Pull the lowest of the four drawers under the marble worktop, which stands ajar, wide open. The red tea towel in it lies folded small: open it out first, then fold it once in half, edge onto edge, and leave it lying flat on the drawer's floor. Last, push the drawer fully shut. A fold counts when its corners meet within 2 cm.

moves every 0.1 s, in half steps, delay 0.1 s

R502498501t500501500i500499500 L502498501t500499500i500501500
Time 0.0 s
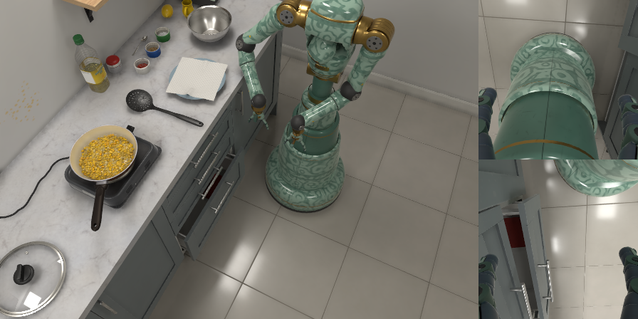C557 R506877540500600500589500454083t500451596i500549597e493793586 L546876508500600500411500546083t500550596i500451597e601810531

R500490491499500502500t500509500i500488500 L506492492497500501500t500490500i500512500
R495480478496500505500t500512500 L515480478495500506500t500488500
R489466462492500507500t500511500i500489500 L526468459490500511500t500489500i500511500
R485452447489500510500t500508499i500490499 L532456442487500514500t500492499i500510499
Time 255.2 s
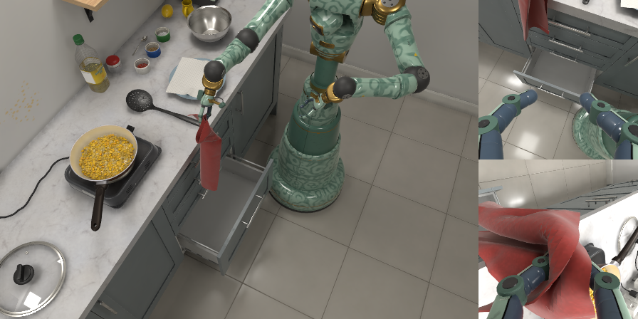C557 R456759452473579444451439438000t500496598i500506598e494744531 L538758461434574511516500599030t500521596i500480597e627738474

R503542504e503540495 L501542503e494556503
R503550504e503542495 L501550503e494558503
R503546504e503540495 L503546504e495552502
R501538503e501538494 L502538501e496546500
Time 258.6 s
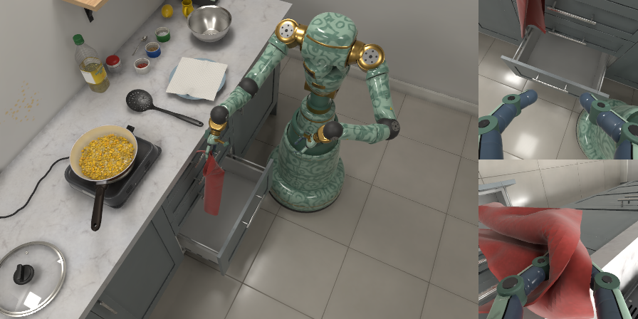C557 R456813452473579444451439438000t500496598i500505598e494802529 L538812461434574511516500599030t500521596i500480597e624801474

R503522504e500524496 L500522500e494530499
R501528503e500530496 L499528502e494536499
R501536503e499536493 L501536503e495542497
R502542501e498542495 L501542503e496546498
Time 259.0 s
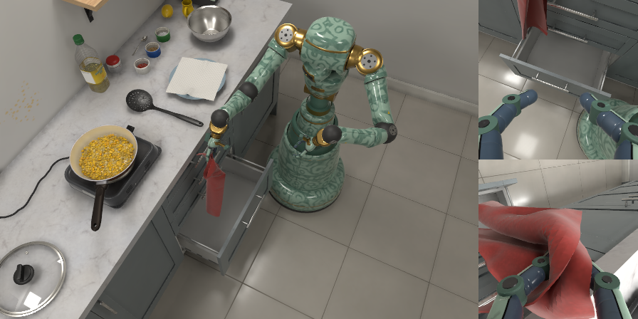C557 R456819452473579444451439438000t500496598i500505598e494809529 L538818461434574511516500599030t500521596i500480597e623809474

R502548501e500546496 L502548501e498550499
R501548503e500546496 L502548501e497550501
R503542504e500542496 L501542503e496546498
R501538503e498540495 L501538503e496542495
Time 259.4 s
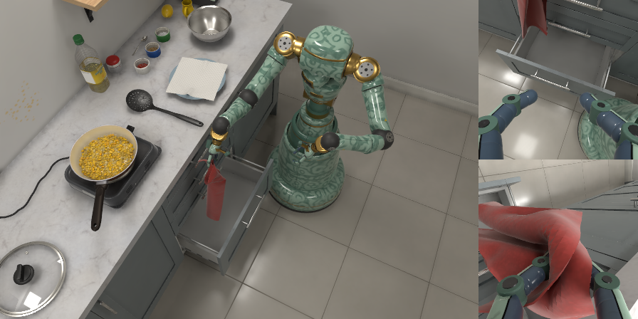C557 R456830452473579444451439437000t500496598i500505598e494820529 L538829461434574511516500599030t500521596i500480597e623819474

R501538503e497540494 L501538503e496544495
R501538503501500498500e497542494 L501540503e496544495
R501540503e497544494 L501540503e496546495
R502542501e498546495 L502542501e496548495
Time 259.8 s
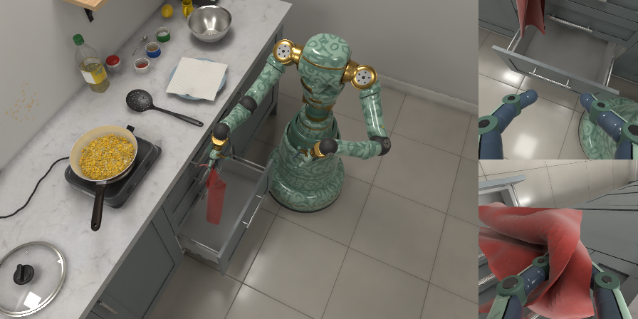C557 R456839452474579445451440437000t500496598i500505598e493830528 L538838461434574511516500599030t500521596i500480597e623829473

R502540501e497546496 L502538501e496546495
R501540503e497546496 L502540501e496546495
R501538503e497546496 L499540502502500501500e496544495
R502540501e497546496 L501542503e496546495
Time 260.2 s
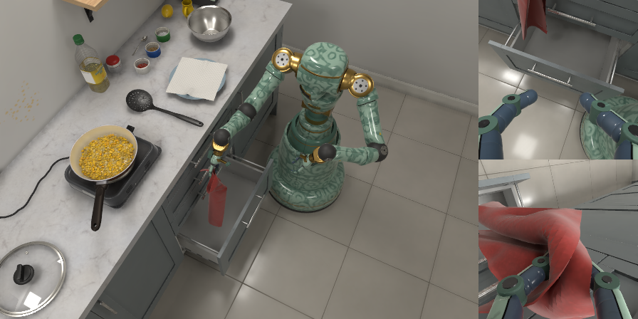C557 R456848452474579445451440437000t500496598i500505598e492840528 L538847461434574511516499599030t500521596i500480597e623839472

R502540501e498546495 L501540503e496546495
R501542503e497548496 L502542501e496546495
R501540503e497546496 L502540501e496546495
R501538503e497546496 L501538503e496544495
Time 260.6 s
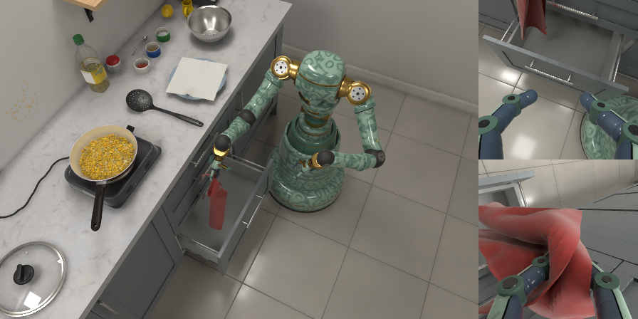C557 R456858452474579445451440437000t500496598i500505598e492851528 L538856461434574511516499599030t500521596i500480597e623849472

R502536501e497544494 L501538503e495542493
R502540501e496546495 L501540503e497546494
R501542503e497548496 L502544501e496548495
R501540503e498546495 L502540501e494546494
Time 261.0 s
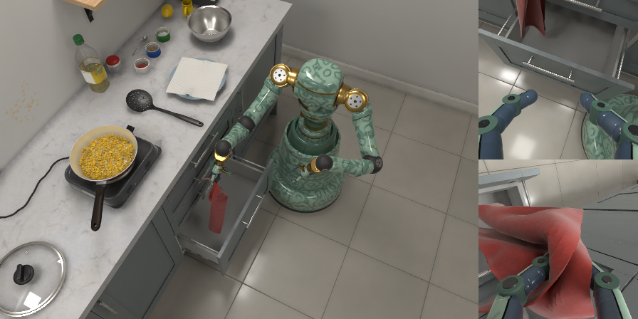C557 R456867452474579445451440437000t500496598i500505598e491862527 L538865461434574511516499599030t500521596i500480597e623859470

R502540501e498546495 L501538503e495544493
R502538501e496546495 L499540502e495544493
R501538503e496546495 L500540500e497546494
R501538503e496546495 L502538501e497546494
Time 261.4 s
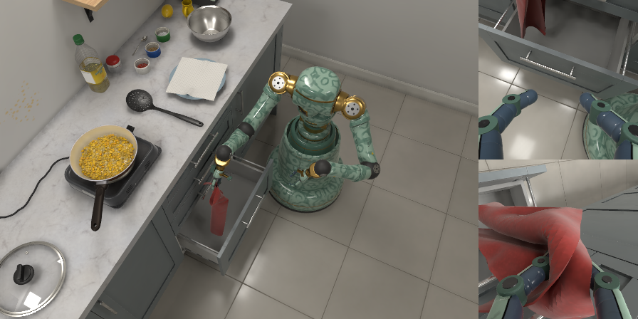C557 R456876452474579445451440437000t500496598i500505598e490872527 L538874461434574511516499599030t500521596i500480597e622869469

R501540503e496546495 L501540503e497546494
R501538503e497546494 L501540503e495546493
R501538503e497546494 L502540501e497546494
R502538501e497546494 L502538501e495546493
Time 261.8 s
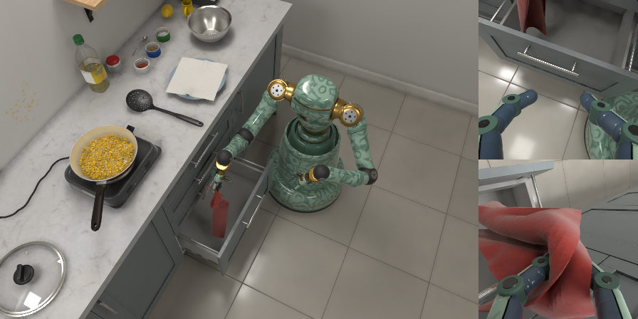C557 R456885452474579445451440437000t500496598i500505598e489883526 L538883461434574511516499599030t500521596i500480597e622879468

R502538501e496546495 L502538501e495546493
R501538503e496546495 L501540503e495546493
R501536503e496546495 L501536503e495544493
R502528501e495542493 L501530503e494542490
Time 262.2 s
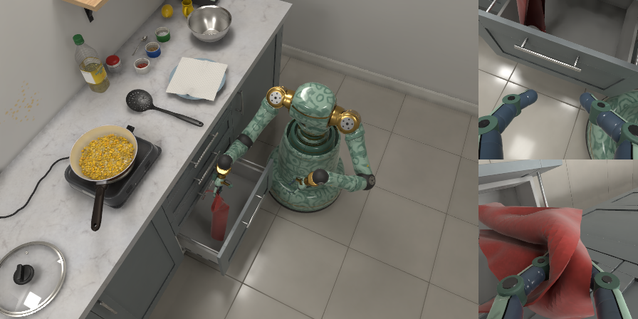C557 R456893452474579445451440437000t500496598i500505598e488893525 L538892461434574511516499599030t500521596i500480597e622889467

R502520501499500502500e493536492 L501522503498500499500e492536489
R499514502e497526494 L500514500e493526492
Re499512497 L499506502e496514498
L501502503
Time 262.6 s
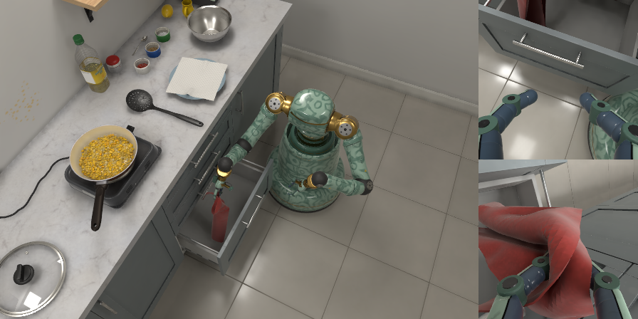C557 R456897452473579444451439438000t500496598i500505598e487899524 L538895461434574511516500599030t500521596i500480597e621894465

R502500501
hold
hold
hold
